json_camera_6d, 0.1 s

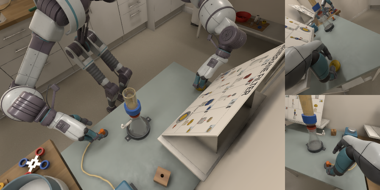R -204 147 663, 38 28 88, 70 54 -47, 42, tips 21 15 153, 22 101 154, 9 54 93. L 310 -57 821, 9 59 81, 71 -60 36, 15, tips 24 -33 133, 26 -82 135, 8 -54 92. Camera 1525, -9 -59 -80
{"right": {"position": [-0.204, 0.147, 0.663], "rotation": [0.604, -0.797, -0.012, 0.698, 0.536, -0.474], "gripper": 0.042, "thumb": [0.021, 0.015, 0.153], "index": [0.022, 0.101, 0.154], "middle": [0.009, 0.054, 0.093]}, "left": {"position": [0.310, -0.057, 0.821], "rotation": [-0.697, -0.542, 0.470, 0.712, -0.602, 0.361], "gripper": 0.015, "thumb": [0.024, -0.033, 0.133], "index": [0.026, -0.082, 0.135], "middle": [0.008, -0.054, 0.092]}}

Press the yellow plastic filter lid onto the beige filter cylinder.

{"right": {"position": [-0.204, 0.147, 0.663], "rotation": [0.604, -0.797, -0.012, 0.698, 0.536, -0.474], "gripper": 0.042, "thumb": [0.021, 0.015, 0.153], "index": [0.022, 0.101, 0.154], "middle": [0.009, 0.054, 0.093]}, "left": {"position": [0.309, -0.055, 0.823], "rotation": [-0.696, -0.543, 0.469, 0.713, -0.601, 0.361], "gripper": 0.014, "thumb": [0.024, -0.034, 0.133], "index": [0.026, -0.083, 0.135], "middle": [0.008, -0.054, 0.092]}}
